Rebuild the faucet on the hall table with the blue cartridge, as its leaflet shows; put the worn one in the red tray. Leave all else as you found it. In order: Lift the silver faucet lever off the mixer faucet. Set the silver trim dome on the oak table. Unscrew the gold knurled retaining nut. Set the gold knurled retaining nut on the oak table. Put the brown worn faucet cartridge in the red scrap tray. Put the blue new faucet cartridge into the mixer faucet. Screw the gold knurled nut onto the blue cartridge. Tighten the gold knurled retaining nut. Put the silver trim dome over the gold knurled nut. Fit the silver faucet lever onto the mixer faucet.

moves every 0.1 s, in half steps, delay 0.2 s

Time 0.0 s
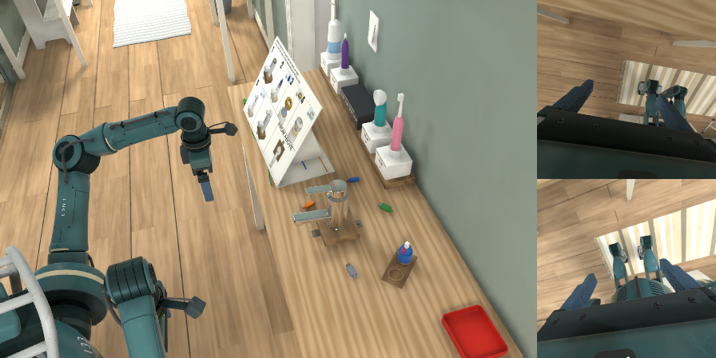C546 R437703349503600500514500401110e453683284 L443715461504600501517501401110e372681458

hold
R500496500 L500496500
R500488500e500488500 L500488500e500488500
R500476500e500476500 L500476500e500476500
R500466500e500464500 L500466500e500464500
R500456500e499458502 L500456500e501458498
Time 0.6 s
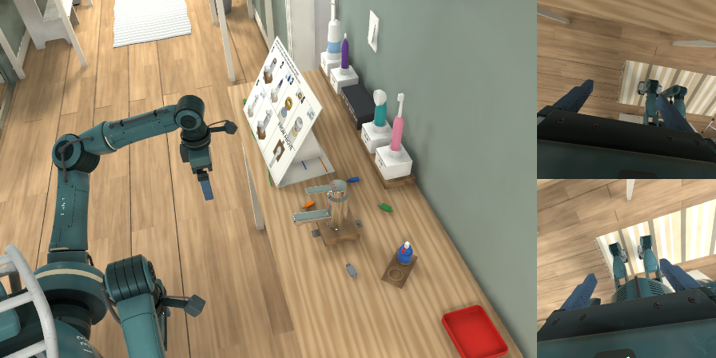C546 R437701350503600500514500401110e453682284 L443713461504600501517501401110e372680458

R500448500e497454503 L500448500e503454497
R500452500e499456502 L500452500e501456498
R500456500e500458500 L500456500e500458500
R500458500e500458500 L500458500e500458500
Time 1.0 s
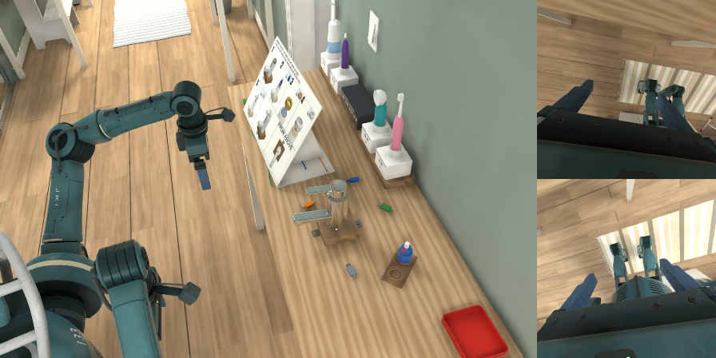C546 R437691349503600500514500401110e453674284 L443703461504600501517501401110e372671457

R500460500e500458500 L500460500e500460500
R500460500e500458500 L500460500e500460500
R500460500e500460500 L500460500e500458500
R500460500e501460498 L500460500e500458500
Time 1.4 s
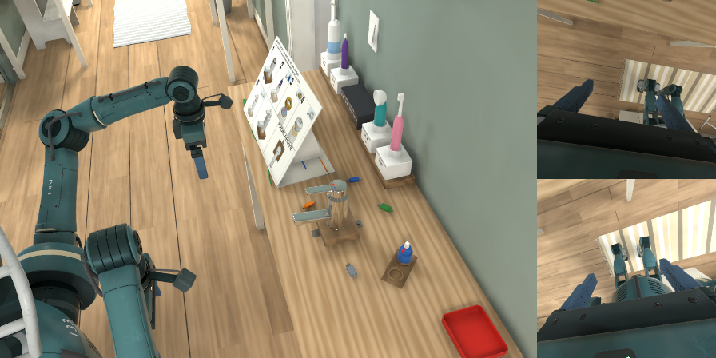C546 R437682349503600500514500401110e453664284 L443695461504600501517501401110e372662457

R500460500e500460500 L500460500e499460502
R500460500e500458500 L500460500e500460500
R500460500e500460500 L500460500e500460500
R500460500e500460500 L500458500e500458500
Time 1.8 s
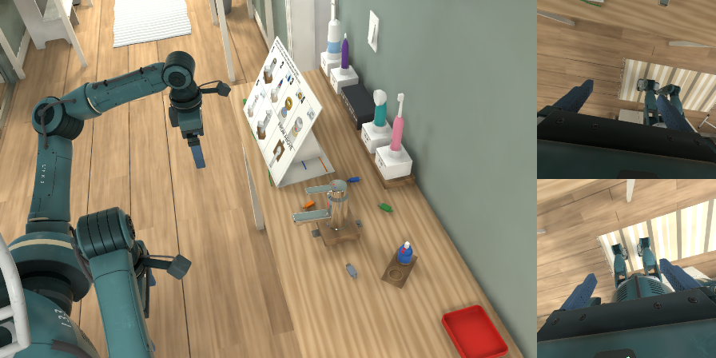C546 R437673349503600500514500401110e453656284 L443686461504600501517501401110e372654457

R500460500e500460500 L500460500e500460500
R500460500e500460500 L500462500e500460500
R500460500e500460500 L500462500e500460500
R500464500e501462498 L500464500e499462502
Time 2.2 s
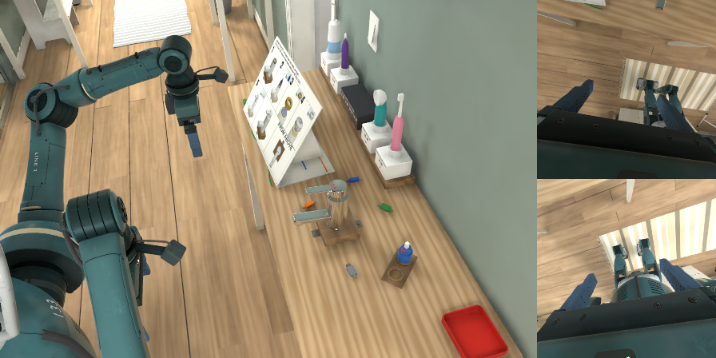C546 R437664349503600500514500401110e453647284 L443677461504600501517501401110e372645457

R500476500e505468497 L500474500e496468505
R500488500e504480498 L500486500e497480503
hold
hold
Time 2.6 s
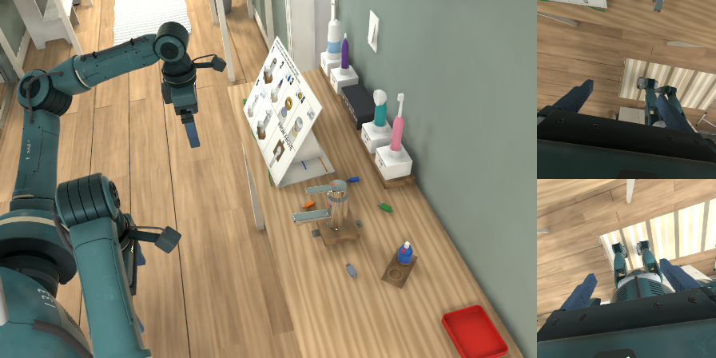C546 R437658349503600500514500401110e453639284 L443670461504600501517501401110e372637457

hold
L500498500
R500498500
B502501500
B506505500
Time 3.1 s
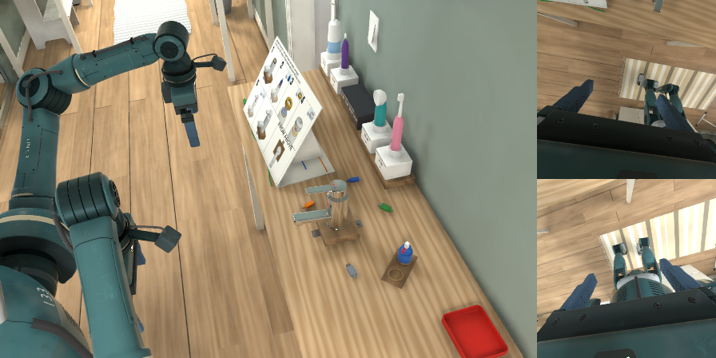C546 R437658349503600500514500401110e453638284 L443670461504600501517501401110e372636458

B512510500
B519515500
B526519500
B531523500
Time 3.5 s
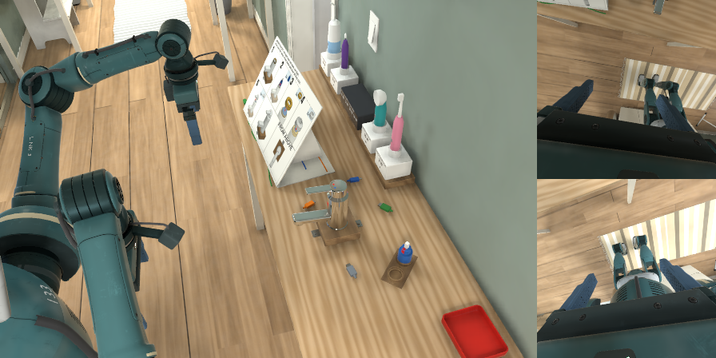C546 R439658351503600500514500401110e455638286 L445670463504600502517501401110e374636460

B535527500
B539531500
B542533500
B546535500
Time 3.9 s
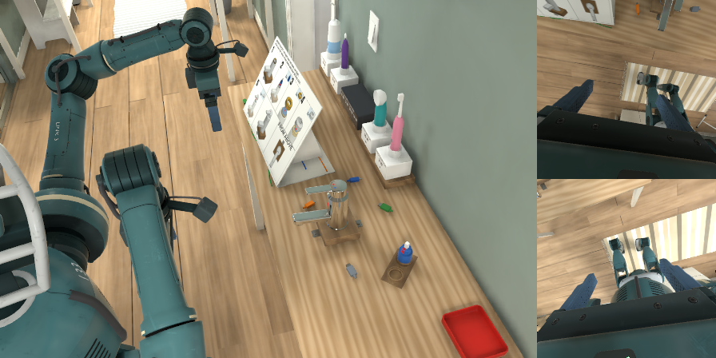C546 R450658363503600500514500401110e466638298 L456670475504600501517501401110e385636472

B548537500
B549538500
B548538500
B548537500
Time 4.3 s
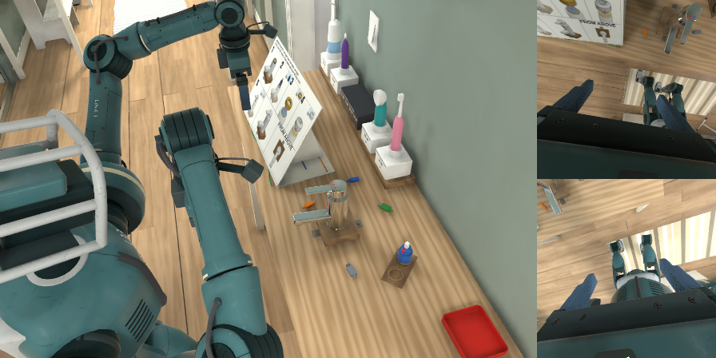C546 R467658381503600500514500401110e483638316 L473670493504600501517501401110e401636489

B547536500
B545535500
B542532500
B538529500
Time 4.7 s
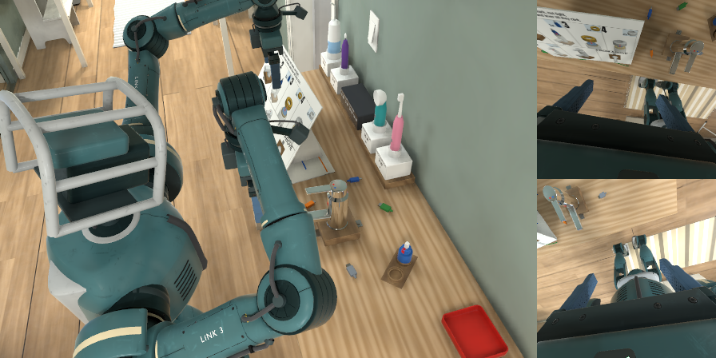C546 R484658400503600500514500401110e501638335 L491670512504600501517501401110e419636509

B533526500
B528522500
B523517500
B517512500
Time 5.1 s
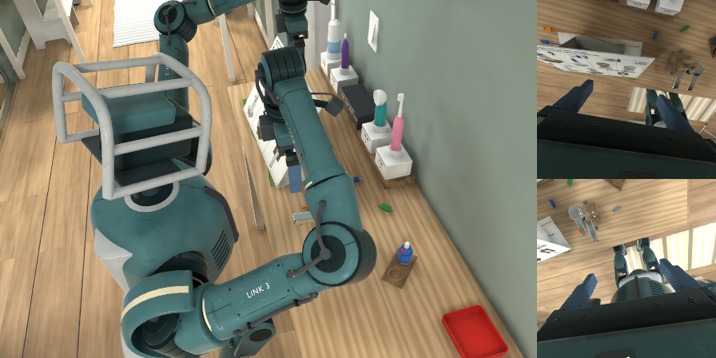C546 R499658416503600500514500401110e515638350 L505670527504600501517501401110e434636524

B510508500
hold
hold
hold
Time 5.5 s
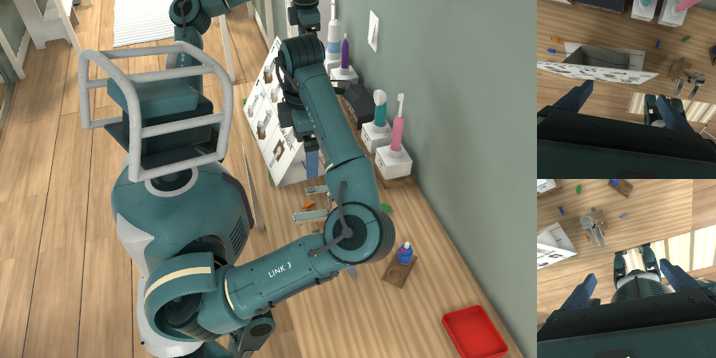C546 R506658423503600500514500401110e522638357 L512671534503600501517501401110e440636531

hold
hold
hold
hold
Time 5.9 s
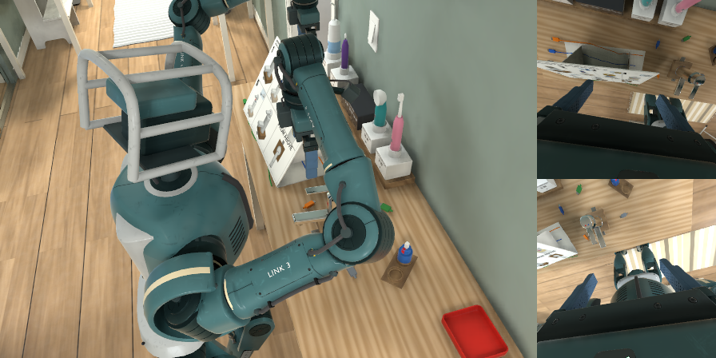C546 R505658423503600500514500401110e522638357 L511670534504600501517501401110e440636531

hold
E496509
E484532
E469564
